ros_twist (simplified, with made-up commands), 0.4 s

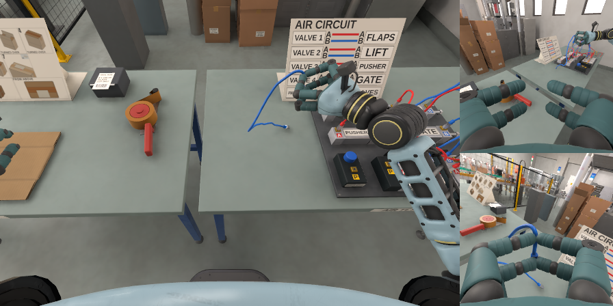R 542 -166 1147, 80 56 -18, 59 -75 28, 0, tips 19 -8 109, 19 8 108, -19 5 105, -19 -5 105. L 375 400 1164, 67 -71 -21, -73 -68 1, 26, tips 19 21 109, 19 -21 109, -19 -21 109, -19 21 109. Base. Head 0 57. Camera 122 0 1478, 54 0 -84, 0 -100 0

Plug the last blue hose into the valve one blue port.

right_twist: {linear: {x: 0.034, y: 0.139, z: -0.121}, angular: {x: -0.52, y: 0.60, z: 0.37}}
right_gripper: {position: 0.000}
right_thumb: {thumb_x: 0.000, thumb_y: 0.000, thumb_z: 0.000}
right_index: {index_x: 0.000, index_y: 0.000, index_z: 0.000}
right_middle: {middle_x: 0.000, middle_y: 0.000, middle_z: 0.000}
right_ring: {ring_x: 0.000, ring_y: 0.000, ring_z: 0.000}
left_twist: {linear: {x: 0.000, y: 0.000, z: 0.000}, angular: {x: 0.00, y: 0.00, z: 0.00}}
left_gripper: {position: 0.027}
left_thumb: {thumb_x: 0.000, thumb_y: 0.000, thumb_z: 0.000}
left_index: {index_x: 0.000, index_y: 0.000, index_z: 0.000}
left_middle: {middle_x: 0.000, middle_y: 0.000, middle_z: 0.000}
left_ring: {ring_x: 0.000, ring_y: 0.000, ring_z: 0.000}
cmd_vel: {linear: {x: 0.000, y: 0.000}, angular: {z: 0.000}}
head: {pan: 0.00, tilt: 0.00}
